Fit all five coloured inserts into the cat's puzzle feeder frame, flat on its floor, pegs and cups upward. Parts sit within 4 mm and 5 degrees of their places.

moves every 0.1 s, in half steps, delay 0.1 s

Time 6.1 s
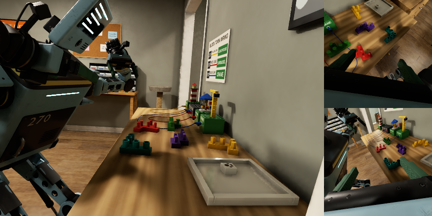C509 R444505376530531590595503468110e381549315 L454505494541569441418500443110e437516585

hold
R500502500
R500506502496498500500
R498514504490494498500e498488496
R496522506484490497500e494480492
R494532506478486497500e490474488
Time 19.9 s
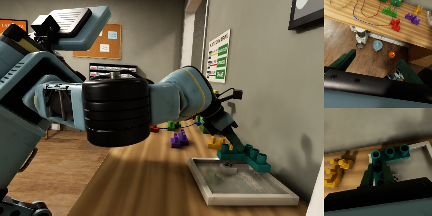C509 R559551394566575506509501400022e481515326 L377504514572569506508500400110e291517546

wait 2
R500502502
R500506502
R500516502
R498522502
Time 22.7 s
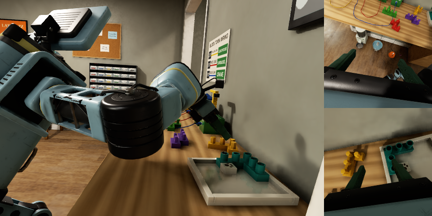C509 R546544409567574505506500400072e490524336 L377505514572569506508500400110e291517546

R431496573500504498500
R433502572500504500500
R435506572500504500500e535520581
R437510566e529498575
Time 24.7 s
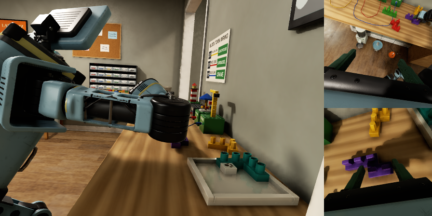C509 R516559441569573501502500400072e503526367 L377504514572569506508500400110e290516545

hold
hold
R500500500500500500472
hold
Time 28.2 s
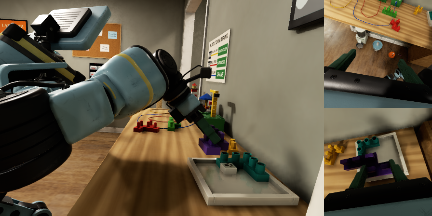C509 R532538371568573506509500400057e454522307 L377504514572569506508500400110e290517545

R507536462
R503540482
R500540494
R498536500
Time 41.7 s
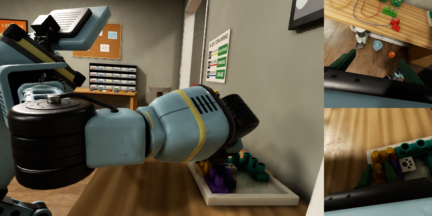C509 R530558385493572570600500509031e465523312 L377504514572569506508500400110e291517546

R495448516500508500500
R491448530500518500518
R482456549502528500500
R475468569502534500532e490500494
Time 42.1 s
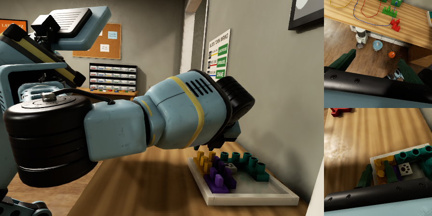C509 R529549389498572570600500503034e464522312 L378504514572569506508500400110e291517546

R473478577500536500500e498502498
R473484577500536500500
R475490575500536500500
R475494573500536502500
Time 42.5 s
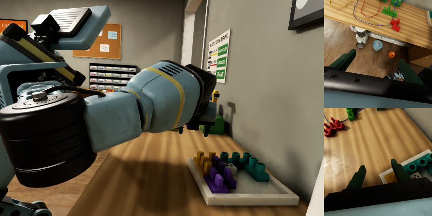C509 R523543406519572567596500474066e465521312 L377505514572569506508500400110e290516545

R477496571502536502500
R477496569502538500500
R477496567500538500500
R477496567500536500500
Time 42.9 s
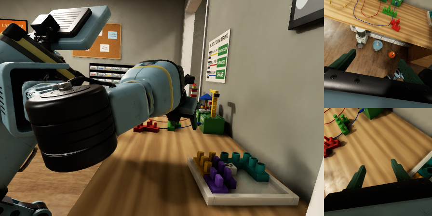C509 R518542422536572560586500449066e474518319 L377505514572569506508500400110e290516545

R477498567500536500500
R476500565500538500500
R476500563500538500500
R476500563502538500500e574492611
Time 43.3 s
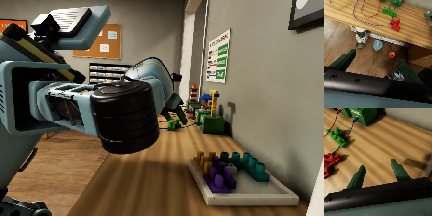C509 R513542434549572550571500430066e486517331 L377504514572569506508500400110e290516545

R474500563502536500500e563486622
R474500565500536500500 Le500500502
R474504565500536500500
R474506563500538500500e531488641
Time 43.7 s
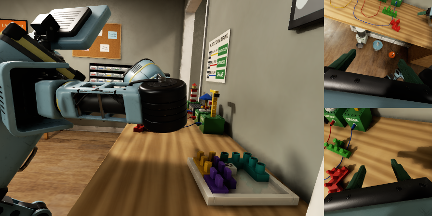C509 R508542448561571535550500413066e500515357 L377504514572569506508500400110e290516545

R474504561500536500500e513470637
R472504561500536500500e501456628
R470504563500536500500e487450622
R470504565500536500500e477452621
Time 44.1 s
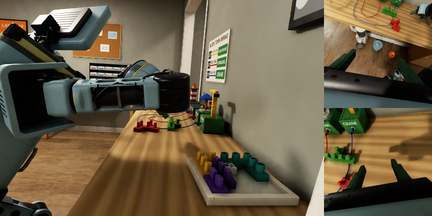C509 R501543463569571515521500402066e503507393 L377504514572569506508500400110e290516545

R469504569500536500500e466450619
R467508573500536502500e456452614
R465514573500536502500e448462610
R465520569500534500500e440470606
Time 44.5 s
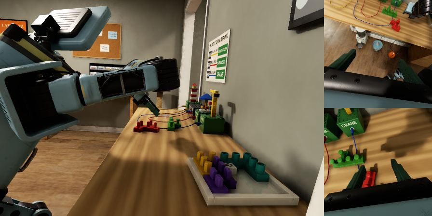C509 R494545478570572495493500400066e494498418 L377505514572569506508500400110e291517546

R470524561500530500500e441474588
R476528551500526500500e443482574
R485528535500520500500e456490552
R491528520500512500500e471492531
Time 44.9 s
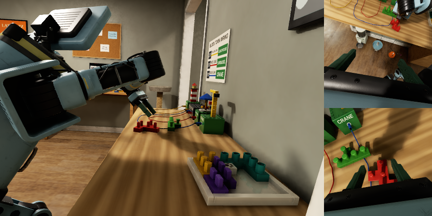C509 R488549490567571481473500404066e484494432 L377505515572569506508500400110e291517546

R496516508502506500500e485496515
Re498496500
hold
hold
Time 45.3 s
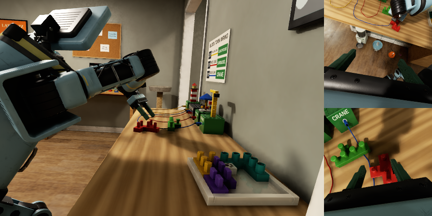C509 R487553492566571477467500406066e480493437 L377505514572569506508500400110e290516545

R504508498500498500500
R506516496500496500500e500496498
R504524496e494490502
R500526500e494498506
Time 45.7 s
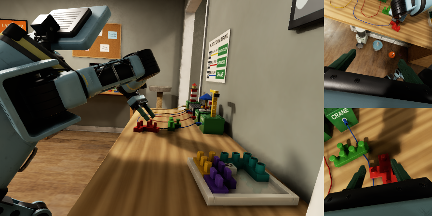C509 R488555492567571478469500405066e480492436 L378505514572569506508500400110e290516545

R498524500e498506506
R500516500
R500508500
hold
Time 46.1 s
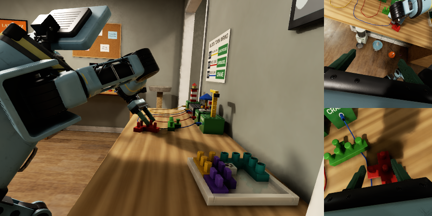C509 R488559492567571478469500405066e480493437 L377504514572569506508500400110e290516545

hold
R500500500500500500472
hold
hold
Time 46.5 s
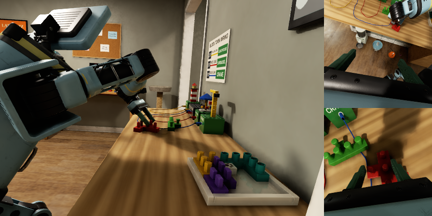C509 R488560492567571478469500405052e480493437 L377505514572569506508500400110e290516545

hold
hold
hold
R500486500
R500472500
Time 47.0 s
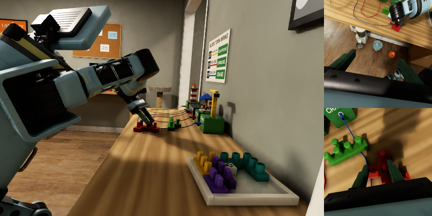C509 R488560492567571478469500405048e480493437 L377504514572569506508500400110e290516545

R500458498
R500450498
R500448498
R500456498
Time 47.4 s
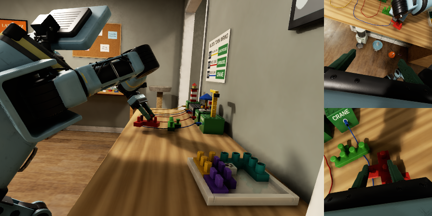C509 R488550491567571478469500405048e479488435 L377504514572569506508500400110e290516545

R500472500
hold
hold
hold
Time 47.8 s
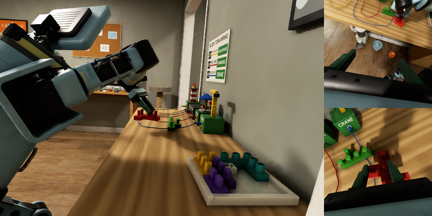C509 R488545491567571478469500405048e479486434 L377505514572569506508500400110e290516545

R512488488500492500500
R529476475500484500500
R546472454500476500500
R558478438500468500500
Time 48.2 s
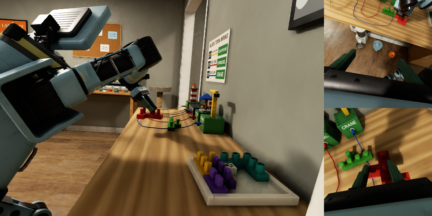C509 R492542488568571484477500403048e481484429 L377504515572569506508500400110e290516545

R563484428500464500500e551482378
R561488426498464502500e551504372
R557490430498462502500e551530368
R555492432500462500500e547554366
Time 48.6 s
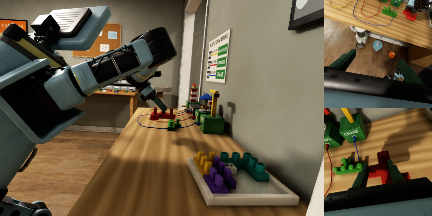C509 R507539471569572505507500400048e495484397 L377504514572569506508500400110e290517545

R553492432500464498500e539570363
R551492432500464500500e523574363
R549494432500462500500e503566364
R547494432500462500500e489566365
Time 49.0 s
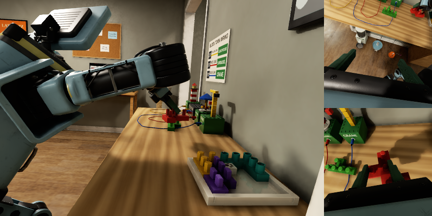C509 R518537456565572524535500406048e501498368 L378504514572569506508500400110e290517545

R545494430500462498500e475564373
R543496428500462498500
R541496427500462500500
R541496429500462500500
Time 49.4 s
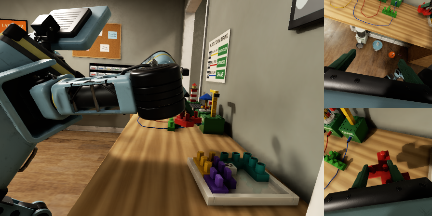C509 R526536443558571540557500418048e496508348 L378504514572569506508500400110e290517545

R539496429500462500500
R537498429500462500500
R537498427500462500500
R537498423500462500500
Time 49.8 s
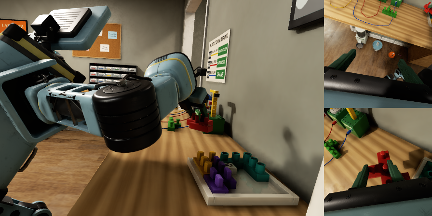C509 R535535425542571556580501440048e483519327 L377504514572569506508500400110e290517545

R537498421498462498500
R537498423498462498500
R537500421500462500500
R533502415500462500500
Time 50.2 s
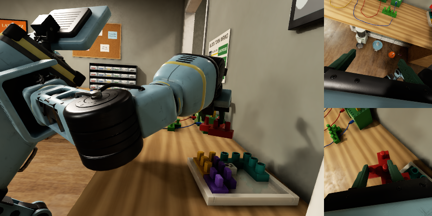C509 R542535410527571565592500461048e478521322 L377504514572569506508500400110e290517545

R531504411498462498500
R532506407498462498500
R531514411500462500500
R527522417500466500500
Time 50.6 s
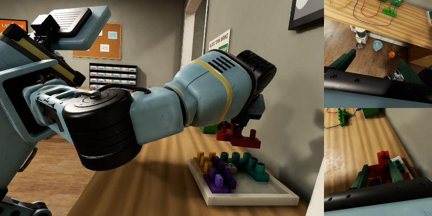C509 R550536391508571570599500488048e478521322 L377504514572569506508500400110e290517545

R518532435498472498500
R512538454498478498500
R507546478498488500500
R502548494
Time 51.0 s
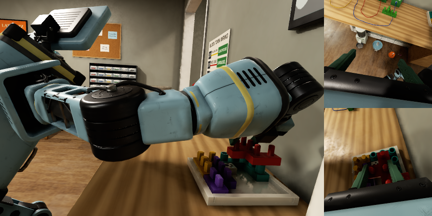C509 R553543378495571571600500508048e481519326 L377504514572569506508500400110e290517545

R500542500
R500530500
R500516500
hold
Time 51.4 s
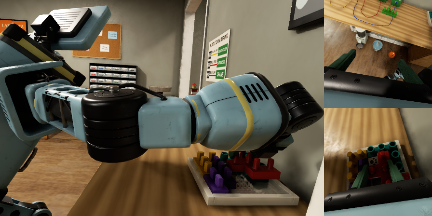C509 R554551378495571570600500508048e481520325 L377504514572569506508500400110e290517545

hold
hold
R500500500500498500500
R500504502500496500500
R500512502
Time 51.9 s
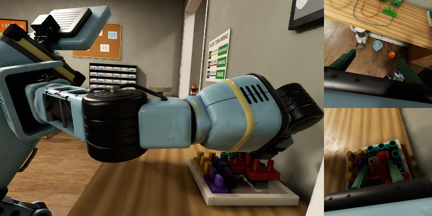C509 R554552378494571570600500509048e482520326 L377504514572569506508500400110e290517545

R500520500
R500522500
R500520504
R500516504
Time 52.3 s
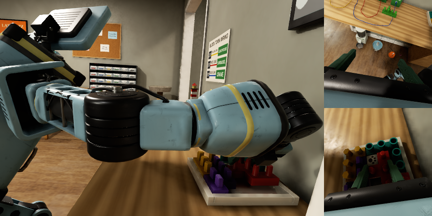C509 R554556379493571570600500510048e482520326 L377504514572569506508500400110e290517545

R500512502
R500508500
hold
hold
R500502500500500500514
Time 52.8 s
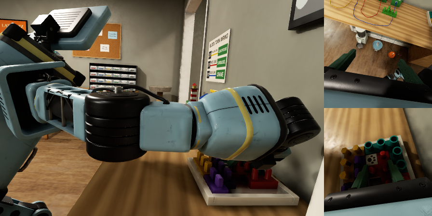C509 R554558379493571570600500510048e482520326 L377504514572569506508500400110e290517545

R500502500500500500511
hold
hold
hold
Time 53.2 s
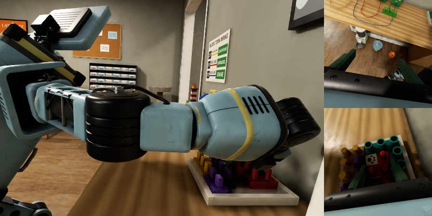C509 R553558379493571570600500510059e482520326 L377505514572569506508500400110e290517545

hold
R500480502
R500460504500502500500
R497446520500508500500
R493442540500516500482
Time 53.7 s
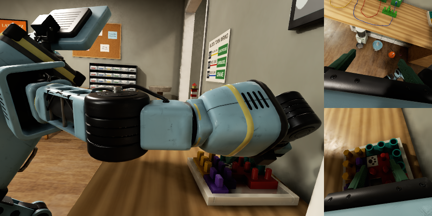C509 R554554379494571570600500509059e482520326 L377504514572569506508500400110e290517545

R487452570500524500500e484506487
R482468593500530500481e486508489 Le498500500
R480478605502532500500e492506494
R478482607502534500500e498500500
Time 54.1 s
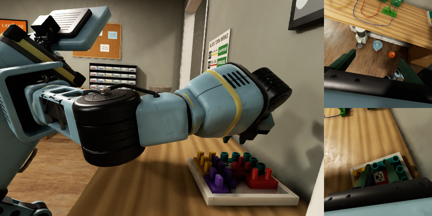C509 R550543396508571570599500489036e479521323 L377504515572569506508500400110e290517546

R476488603502536500500
R478492603502538500500
R478494603502538500500
R478496605500538500500
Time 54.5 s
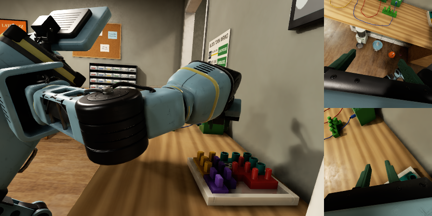C509 R546541416524571567594500466036e481520325 L377504514572569506508500400110e290517546

R480496603500538500500e544478552
R484498599502538500500 Le498500500
R484500597502538500500
R482504597500540500500e551462590 Le506504506
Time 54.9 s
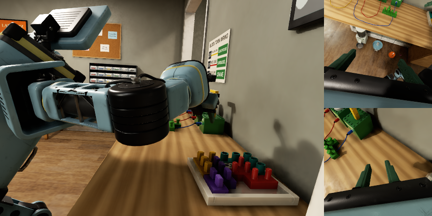C509 R541540441543570556579500439036e493516341 L377505514572569506508500400110e290517545

R480500599502540498500e546454604
R478500597502538498500e542462618 Le498498500
R478508597500538500500e535472629
R478504597500538500500e525472639
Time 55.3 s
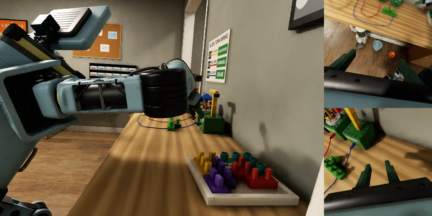C509 R537541459557570544562499421036e500509359 L377505514572569506508500400110e291517546

R478506599500540500500e513478645
R478506601502538500500e498480652
R478512599500536500500 Le496500498
R476512599500536498500
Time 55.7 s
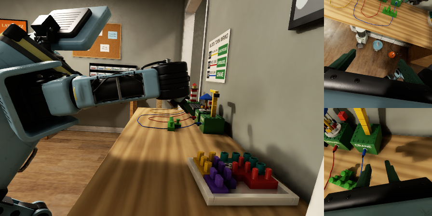C509 R532542484567570524534500406036e502503398 L377505515572569506508500400110e291517546

R474520601500536498500
R476526599500532498500
R479528587500528500500
R481528571502524500500
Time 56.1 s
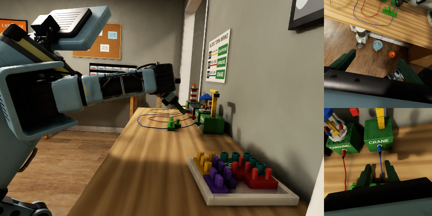C509 R527547505572569506509499400036e491506428 L377505515572569506508500400110e290516546

R486528548502518498500
R493530526500512498500
R500518510
hold
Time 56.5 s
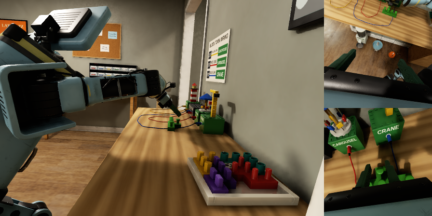C509 R524553514572569497496499400036e483510439 L377505515572569506508500400110e290516545

hold
R500500500
R500502500
R500506496
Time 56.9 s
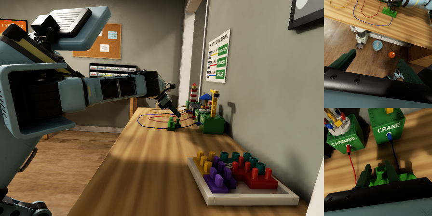C509 R524553514573569497496500400036e484510438 L377504514572569506508500400110e290516545

R500512494
R500520494
R500528498
R500526500
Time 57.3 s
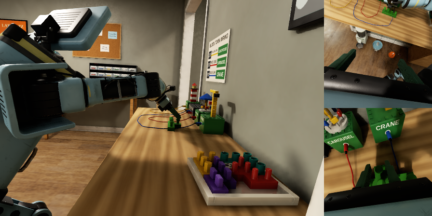C509 R524556513573569497496500400036e485511438 L377504514572569506508500400110e290516545

R500516500
R498506500
hold
hold
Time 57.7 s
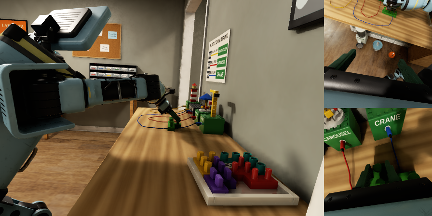C509 R524559513573569497496500400036e485513438 L377504514572569506508500400110e290516545

R500500500500500502473
hold
hold
hold
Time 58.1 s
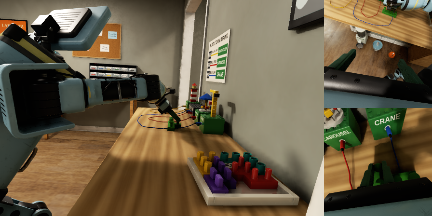C509 R524559513572569497496500400021e485513438 L377504514572569506508500400110e290516545

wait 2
R502488500
R502476498
R500460498
R498450498
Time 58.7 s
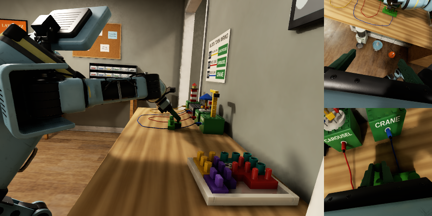C509 R525556513572569497496500400020e485511437 L377505514572569506508500400110e290516545

R500448498
R500454500
R500472500
hold
